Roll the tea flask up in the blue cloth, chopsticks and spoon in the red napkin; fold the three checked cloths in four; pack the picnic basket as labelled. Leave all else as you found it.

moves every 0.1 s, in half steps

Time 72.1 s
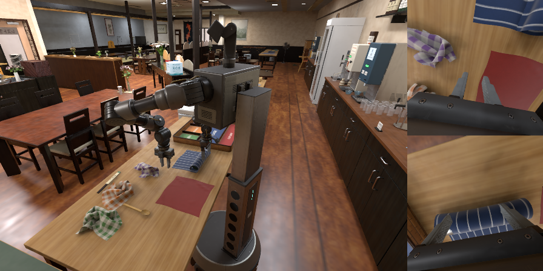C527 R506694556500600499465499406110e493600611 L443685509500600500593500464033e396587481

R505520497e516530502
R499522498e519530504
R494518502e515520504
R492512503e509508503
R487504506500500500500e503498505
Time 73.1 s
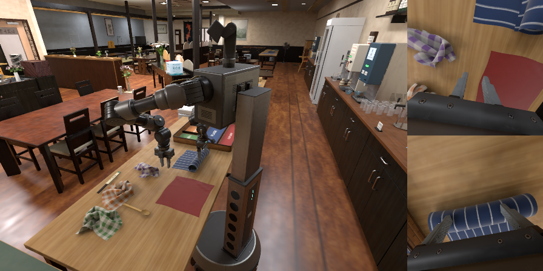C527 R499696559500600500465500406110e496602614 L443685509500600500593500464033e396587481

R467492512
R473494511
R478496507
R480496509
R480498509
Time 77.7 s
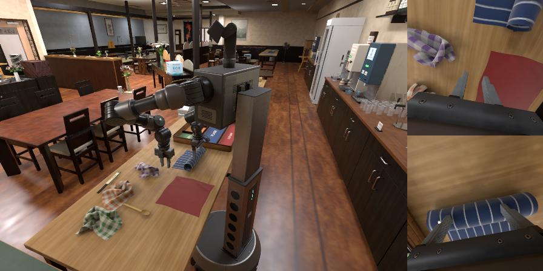C527 R490695562500600499465499406110e496599617 L443685509500600500593500464033e396587481

R470502516
R471504515
R472506512
R472506512
R473506511
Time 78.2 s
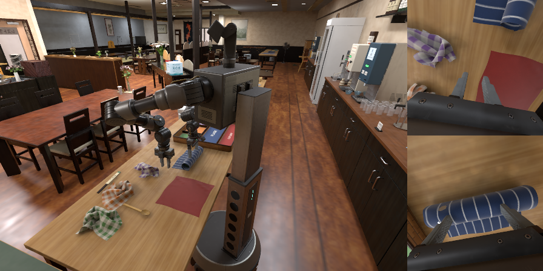C527 R482695565500600500465500406110e495597618 L443685509500600500593500464033e396587481

R478506510
R481506508
R487506506
R491506504
R495506503
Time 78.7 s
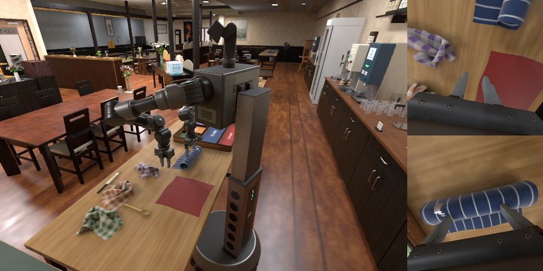C527 R478695567500600500465500406110e494596617 L443685509500600500593500464033e396587481

R497504502
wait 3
R503502501
R503500501
R500494500
R500488500e494486499
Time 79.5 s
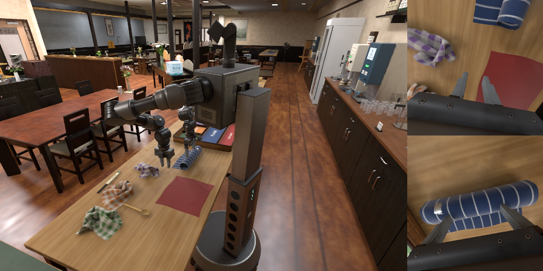C527 R478695567500600500465500406110e494595618 L443685509500600500593500464033e396587481

R505486497
R514486493
R522490490
R531496489
R538502484
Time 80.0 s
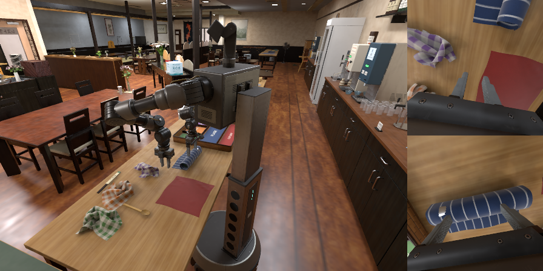C527 R482692565500600500465500406110e494594618 L443685509500600500593500464033e396587481

R541504482
R536502485
R528502491
R514500495
hold
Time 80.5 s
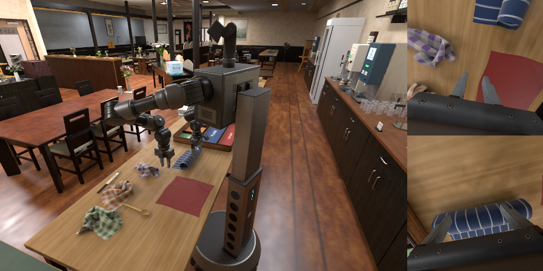C527 R490693562500600500465500406110e495597617 L443685509500600500593500464033e396587481

hold
R500500500
hold
R500504500
R498508501
R498514501
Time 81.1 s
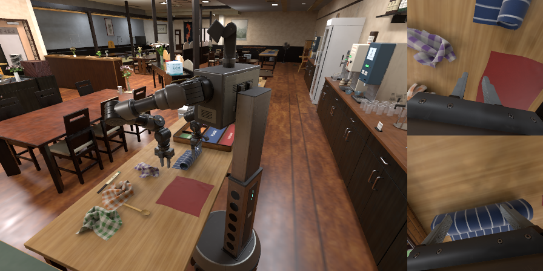C527 R489694562500600500465500406110e495597617 L443685509500600500593500464033e396587481

R498520501
R497522502
R495520503
R490512507
R486506507
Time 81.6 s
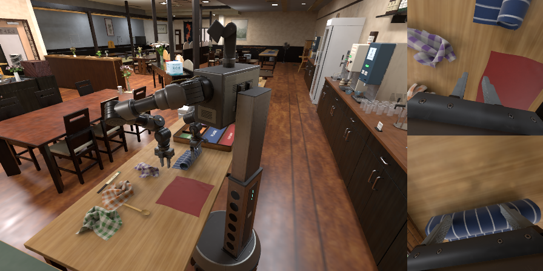C527 R488698563500600500465500406110e496600617 L443685509500600500593500464033e396587481

R480498509
R475492510
R470490513
R469492514
R469496514
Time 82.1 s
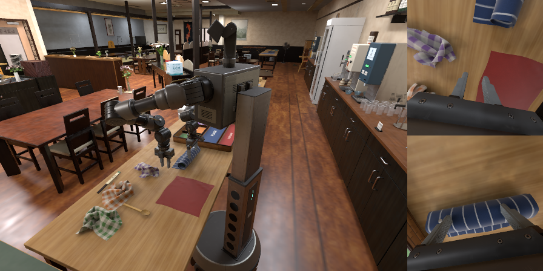C527 R481696566500600500465500406110e495597617 L443685509500600500593500464033e396587481

R470498513
R469500514
R467502512
R470502513
R472504512
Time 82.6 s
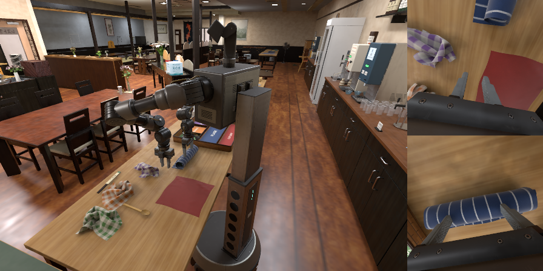C527 R473695569500600500465500406110e494595617 L443685509500600500593500464033e396587481

R473504511
R473502511
R475502510
R480504506
R485504506
